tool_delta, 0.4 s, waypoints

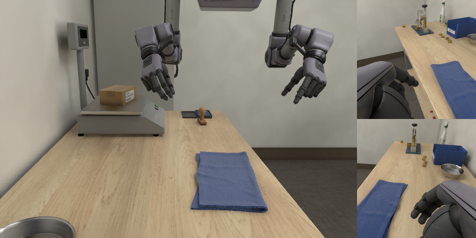R -25 166 903, 50 87 -6, -22 6 -97, 41, tips 15 19 125, 23 75 126, 5 75 126, -11 41 66, -27 38 60. L 356 165 868, -50 86 3, -4 -6 100, 69, tips 15 10 124, 26 -104 125, 5 -44 79, -11 -40 66, -27 -38 60. Base. Camera 367, 1 27 96, 100 -2 0

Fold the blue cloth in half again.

R500500500500500500505t500491502i502511501m500488491r500500500l500500500 L500500500500500500502t500501500i500499500m500501496r500500500l500500500 B500500500
